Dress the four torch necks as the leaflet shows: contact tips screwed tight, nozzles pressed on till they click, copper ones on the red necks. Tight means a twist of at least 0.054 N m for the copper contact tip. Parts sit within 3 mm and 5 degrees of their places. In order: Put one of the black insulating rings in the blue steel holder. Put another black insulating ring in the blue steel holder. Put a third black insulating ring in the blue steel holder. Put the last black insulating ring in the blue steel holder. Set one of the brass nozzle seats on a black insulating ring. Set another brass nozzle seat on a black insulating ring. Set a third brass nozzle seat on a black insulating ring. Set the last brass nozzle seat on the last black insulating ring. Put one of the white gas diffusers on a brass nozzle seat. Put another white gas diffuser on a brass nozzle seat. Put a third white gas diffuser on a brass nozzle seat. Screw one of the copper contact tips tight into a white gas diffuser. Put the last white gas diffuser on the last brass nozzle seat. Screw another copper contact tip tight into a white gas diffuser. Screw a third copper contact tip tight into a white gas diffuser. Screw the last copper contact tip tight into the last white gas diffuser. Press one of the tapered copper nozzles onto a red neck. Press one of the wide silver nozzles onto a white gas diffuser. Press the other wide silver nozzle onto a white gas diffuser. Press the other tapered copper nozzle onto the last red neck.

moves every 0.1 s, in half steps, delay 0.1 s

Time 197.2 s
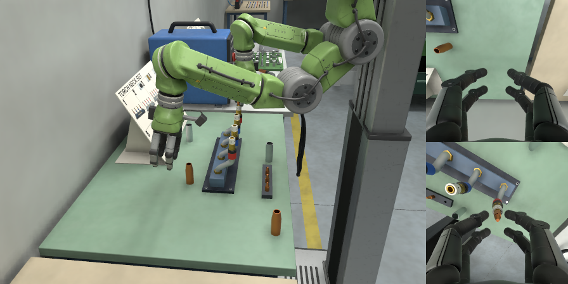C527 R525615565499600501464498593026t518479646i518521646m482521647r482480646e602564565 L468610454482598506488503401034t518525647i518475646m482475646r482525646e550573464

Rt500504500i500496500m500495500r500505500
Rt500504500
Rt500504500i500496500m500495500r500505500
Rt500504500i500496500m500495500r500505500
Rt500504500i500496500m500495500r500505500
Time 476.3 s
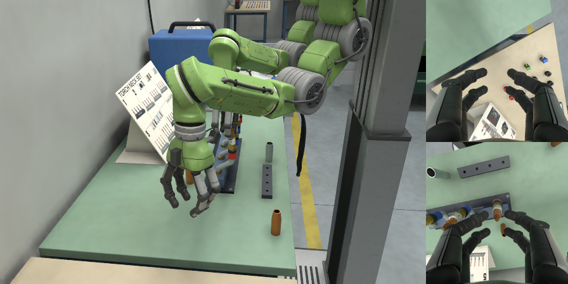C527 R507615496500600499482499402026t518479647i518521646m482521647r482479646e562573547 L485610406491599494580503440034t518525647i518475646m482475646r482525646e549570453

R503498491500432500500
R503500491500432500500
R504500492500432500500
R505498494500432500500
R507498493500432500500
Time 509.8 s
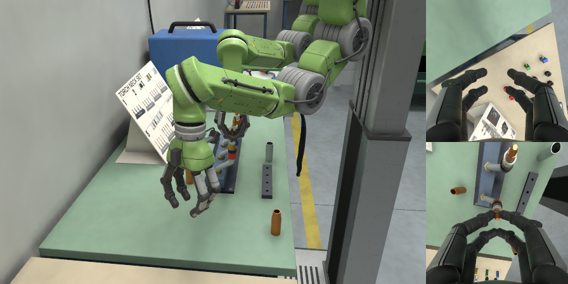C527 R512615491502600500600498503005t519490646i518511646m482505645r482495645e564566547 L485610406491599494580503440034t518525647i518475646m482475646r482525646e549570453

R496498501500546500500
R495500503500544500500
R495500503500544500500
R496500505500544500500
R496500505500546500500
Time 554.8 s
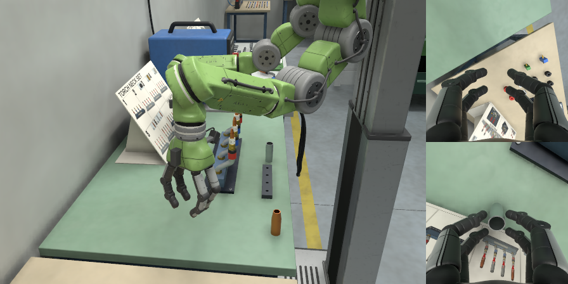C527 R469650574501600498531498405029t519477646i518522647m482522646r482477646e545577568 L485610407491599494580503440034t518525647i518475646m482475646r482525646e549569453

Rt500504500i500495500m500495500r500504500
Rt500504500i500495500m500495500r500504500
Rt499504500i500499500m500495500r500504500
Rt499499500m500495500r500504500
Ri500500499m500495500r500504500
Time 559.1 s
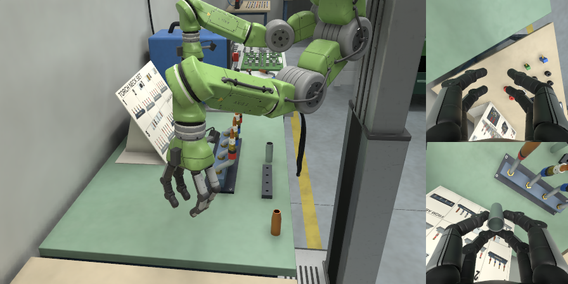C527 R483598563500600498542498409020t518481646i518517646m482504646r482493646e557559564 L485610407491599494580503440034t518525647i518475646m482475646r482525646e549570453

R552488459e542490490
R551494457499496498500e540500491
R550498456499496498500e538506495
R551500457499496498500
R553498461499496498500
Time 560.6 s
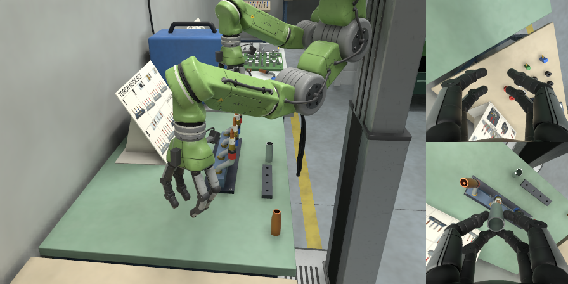C527 R514598538501600498547498412020t518481646i518517646m482504646r482493646e581562565 L485610406491599494580503440034t518525647i518475646m482475646r482525646e549570453

R504504499
R504502499
R504502499
hold
hold
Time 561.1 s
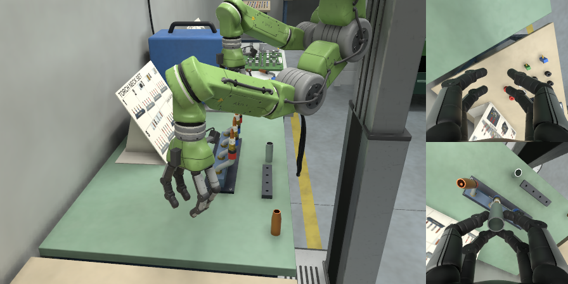C527 R514599538501600498547498412020t518481646i518517646m482504646r482493646e581563565 L485610406491599494580503440034t518525647i518475646m482475646r482525646e549570453

hold
R502500503
R504500502501500502500
R504502502500500503500
R506506501500500503500e509502503
R506508501500500503500
R504506499500500503500
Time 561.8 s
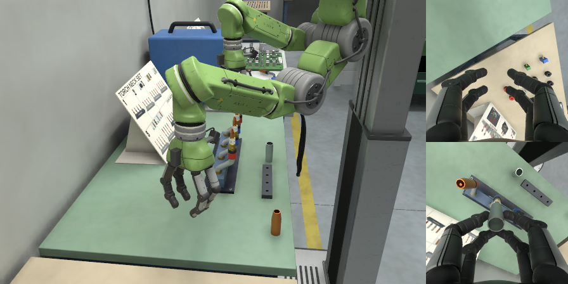C527 R514601538500600498547499412020t518481646i518517646m482504646r482493646e583564566 L485610406491599494580503440034t518525647i518475646m482475646r482525646e549570453

R506508501498500504500
R504510502
R504512502
R501510502
R501510502
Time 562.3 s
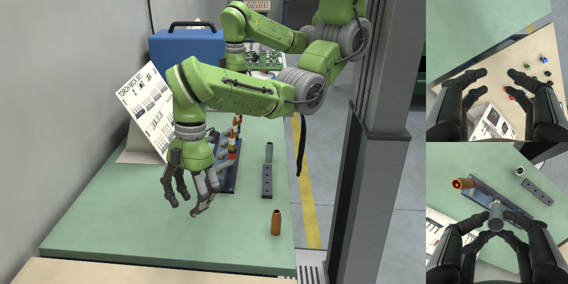C527 R515603538498600497547499412020t518481646i518517646m482504646r482493646e584566566 L485610407491599494580503440034t518525647i518475646m482475646r482525646e549570453

R502510499
R502510499
R503510500
R504508502
R503506500
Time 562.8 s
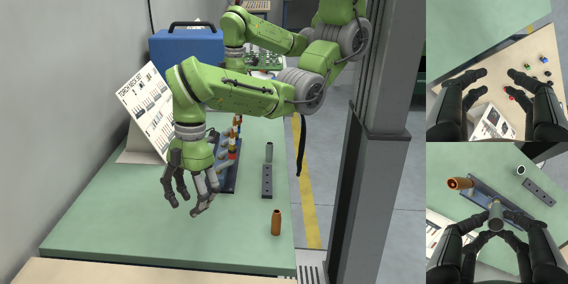C527 R515606537498600498547499412020t518481646i518517646m482504646r482493646e585568566 L485610406491599494580503440034t518525647i518475646m482475646r482525646e549570453

hold
R501502502
R501500502
hold
hold
hold
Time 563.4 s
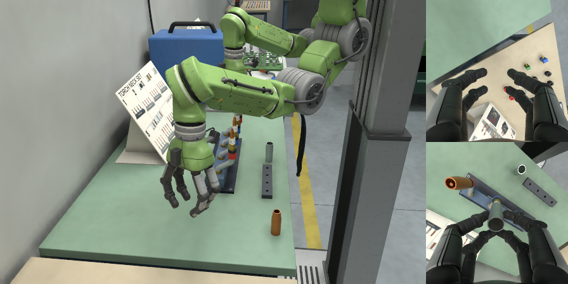C527 R514607537498600497547499412020t518481646i518517646m482504646r482493646e585568566 L485610406491599494580503440034t518525647i518475646m482475646r482525646e549570453

hold
R506500501
R504500499
R503502500
R501504502
R501504502
R501504502
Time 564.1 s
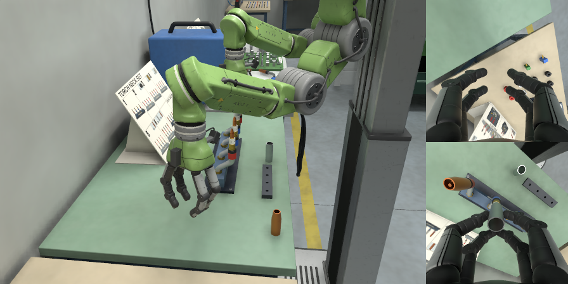C527 R515608537498600497547499412020t518481646i518517646m482504646r482493646e585569566 L485610406491599494580503440034t518525647i518475646m482475646r482525646e549570453

R502506503
R502508503
R503508500
R503508500
R503508500
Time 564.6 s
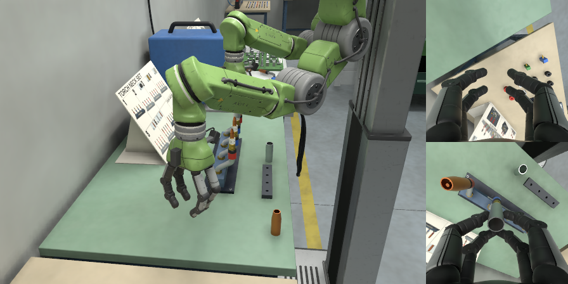C527 R515610537498600497547499412020t518481646i518517646m482504646r482493646e585570566 L485610407491599494580503440034t518525647i518475646m482475646r482525646e549570453

R503506500
R503506500
R504508502
R504510502
R503508500
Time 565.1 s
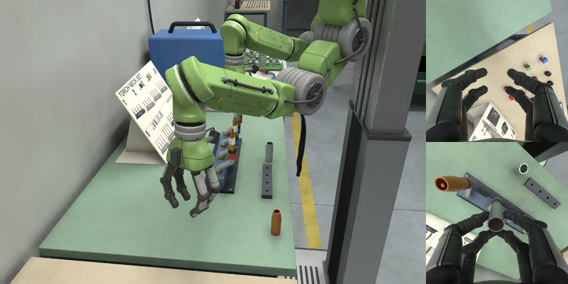C527 R515613537498600498547499412020t518481646i518517646m482504646r482493646e586571567 L485610406491599494580503440034t518525647i518475646m482475646r482525646e549570453

R503506500
R501506502
R501506502
R501506502
R501504502
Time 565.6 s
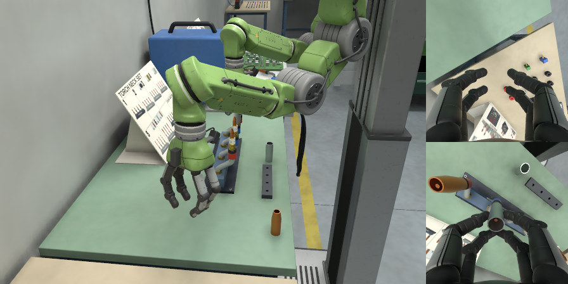C527 R515615537498600498547499412020t518481646i518517646m482504646r482493646e586572567 L485610406491599494580503440034t518525647i518475646m482475646r482525646e549570453

R503504500
R503504500
R504504502
hold
R504504502
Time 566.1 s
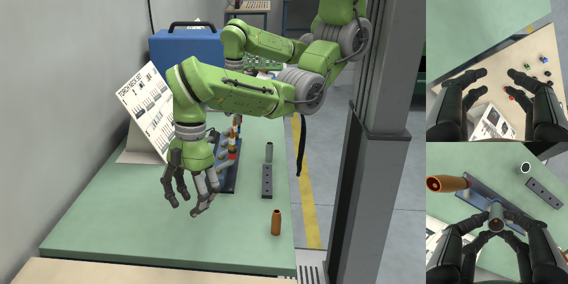C527 R515616537498600498547499412020t518481646i518517646m482504646r482493646e586573567 L485610406491599494580503440034t518525647i518475646m482475646r482525646e549570453

hold
hold
hold
Rt501514495i499479491m500478488r500521489
Rt501517494i499475489m500474485r500525486
Ri499475489
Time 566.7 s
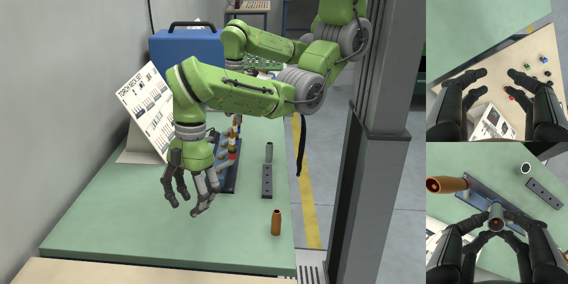C527 R515616537498600498547499412019t519482646i518517646m482503646r482493646e586573567 L485610406491599494580503440034t518525647i518475646m482475646r482525646e549570453

Ri499475489
R504502502
hold
R502504503
R501506502
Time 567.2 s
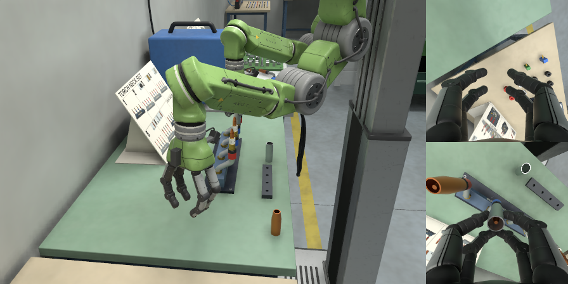C527 R515616538498600498547499412019t519482646i518517646m482503646r482493646e586573567 L485610406491599494580503440034t518525647i518475646m482475646r482525646e549570453

R503506500
R504506502
R502506503
hold
hold
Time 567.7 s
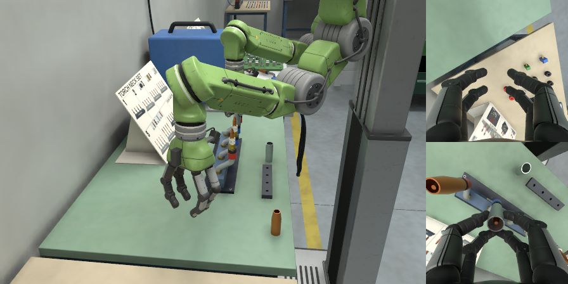C527 R515616538498600498547499412019t519482646i518517646m482503646r482493646e586573567 L485610406491599494580503440034t518525647i518475646m482475646r482525646e549570453

R504506502
R504508502
R503510500
hold
R502510503
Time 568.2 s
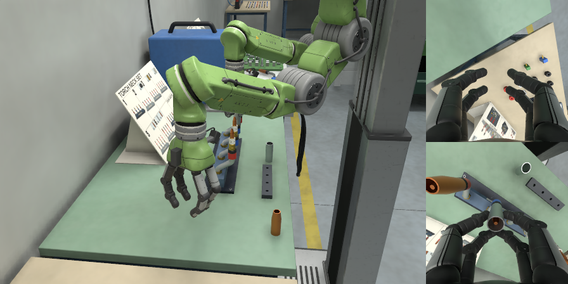C527 R515617537498600498547499412019t519482646i518517645m482503646r482493646e586573567 L485610406491599494580503440034t518525647i518475646m482475646r482525646e549570453

hold
hold
R501510502
R501512502
R501514502
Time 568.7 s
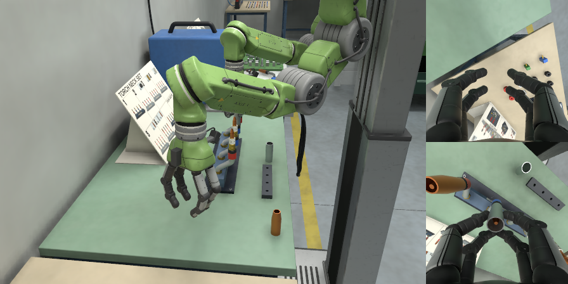C527 R515617537498600498547499412019t519482646i518517645m482503646r482493646e586573567 L485610406491599494580503440034t518525647i518475646m482475646r482525646e549570453

Rt499517493i501476490
R501510502
Ri501476490
Ri501476490
Ri501476490
Ri501476490
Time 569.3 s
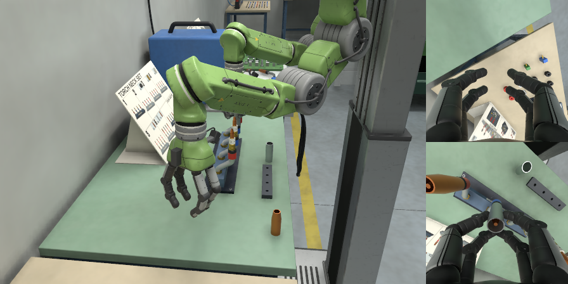C527 R515618537498600498547499412019t518482646i518517645m482503646r482493646e586574567 L485610406491599494580503440034t518525647i518475646m482475646r482525646e549570453

R502508503i501476490
R502510503i501476490
R504512502i502476490
Ri502476490
R502512503i502476490
Ri502476490
Ri502476490
Ri502476490
Ri502476490
R504508502i502476490
Ri502476490
R504506502i502476490
R504504502i502476491
R504502502i502476490
